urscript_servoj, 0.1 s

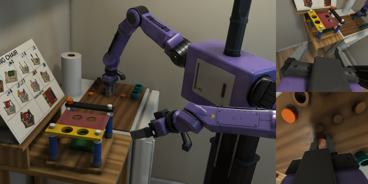R joints 151 58 -62 90 17 -33 -14, 174 -688 871, 0 0 -100, -87 -49 0, 28. L joints 118 57 60 120 -39 -33 -31, 474 45 1139, 20 -79 -57, -97 -24 0, 94. Torso joints 835. Base. Camera 1059 785 1735, -53 -72 -44, -82 56 7
servoj([2.6372, 1.0068, -1.0743, 1.5684, 0.2988, -0.5742, -0.2358]) # right
rq_move(179) # right
servoj([2.0657, 0.9926, 1.0549, 2.0970, -0.6797, -0.5719, -0.5408]) # left
rq_move(0) # left
set_torso([0.835])
set_base([0.000, 0.000, 0.0000])

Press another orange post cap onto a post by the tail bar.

servoj([2.6451, 0.9968, -1.0826, 1.5745, 0.3029, -0.5800, -0.2360]) # right
rq_move(255) # right
set_base([0.000, 0.000, 0.0001])
